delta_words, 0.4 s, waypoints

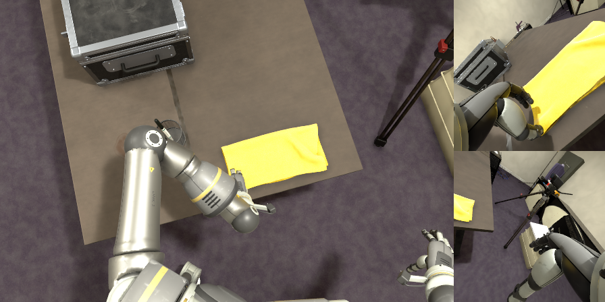R 454 928 -53, 0 100 0, 50 0 87, 81, tips 13 -10 103, 18 89 104, 3 89 105, -11 90 102, -24 88 86. L 24 1122 129, -1 100 4, 23 4 -97, 40, tips 12 -13 104, 20 -65 105, 5 -66 105, -8 -34 55, -18 -32 49. Camera 1181, -1 98 21, 100 1 0

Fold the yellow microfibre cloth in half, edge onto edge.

R right 0 L right 156 up 22 away 38 tipaway 1 open 1t500500500i500499500m500500500l500500500
